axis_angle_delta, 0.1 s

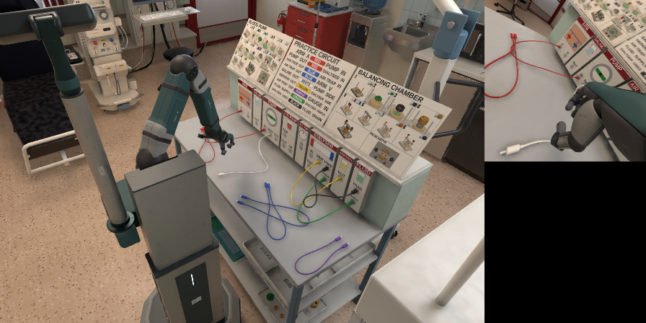R 267 -423 986, -3 -7 -100, 48 -87 5, 16, tips 17 25 106, 17 69 108, 6 43 75. Base. Camera -853 194 1978, 65 -41 -64, -53 -85 0

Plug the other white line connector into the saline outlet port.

position: -0.5 1.2 -1.0; rotation: -0.35 0.52 0.78 9.6; gripper: 1.6; index: 0.0 -0.1 0.0; middle: 0.0 0.0 0.0
base: 0.0 0.0 0.0
